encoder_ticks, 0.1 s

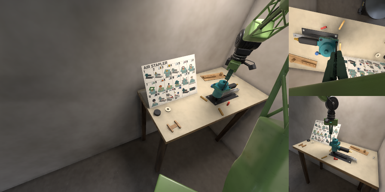R joints -1 27 106 -2 47 -69, 783 5 219, 0 -2 -100, -95 32 0, 4. Torso joints 588. Base. Head 23 45. Camera 15 227 692, 65 28 -71, 40 -92 0
2038,2357,3253,2029,2584,1261,4,588,0,0,2048,2314,2559

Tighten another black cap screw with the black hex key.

2038,2361,3258,2029,2575,1261,0,589,0,0,2048,2314,2559
